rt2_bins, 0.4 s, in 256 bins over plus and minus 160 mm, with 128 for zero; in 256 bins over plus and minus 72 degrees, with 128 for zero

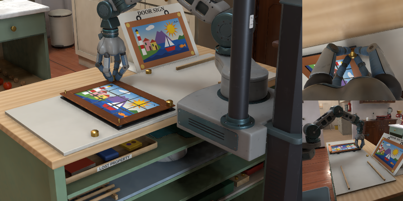R 659 59 848, 0 0 -100, -84 -54 0, 20, tips 0 -20 156, 20 0 156, 0 19 156, -19 0 156. Base. Camera -838 1086 1493, 72 -58 -38, -64 -77 -2

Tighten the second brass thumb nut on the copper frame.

0 128 128 128 128 128 171 214 128 120 130 140 128 132 128 141 133 117 128 132 128 128 128
